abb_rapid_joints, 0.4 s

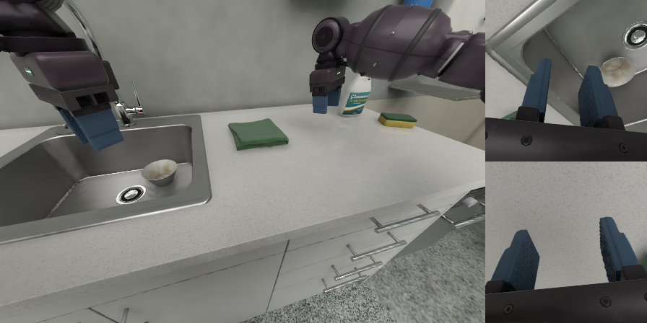R joints 126 83 -72 85 93 -110 5, 773 -396 1009, -11 -18 -98, -43 89 -12, 61. L joints 151 75 -86 119 115 -91 31, 622 131 1048, 0 0 -100, 70 71 0, 30. Torso joints 62. Camera 353 -22 1158, 79 -21 -58, -25 -97 0
T_ROB_R: MoveAbsJ [126.5,83.4,-71.6,84.8,93.3,-110.2,4.9], vmax, fine, tool0;
T_ROB_R: g_MoveTo 61.0;
T_ROB_L: MoveAbsJ [151.0,74.7,-85.7,118.6,115.3,-91.1,31.3], vmax, fine, tool0;
T_ROB_L: g_MoveTo 30.2;
Set_torso [62.5];

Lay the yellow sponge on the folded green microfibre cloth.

T_ROB_R: MoveAbsJ [126.5,87.6,-74.9,76.0,85.3,-109.9,-21.9], vmax, fine, tool0;
T_ROB_R: g_MoveTo 69.0;
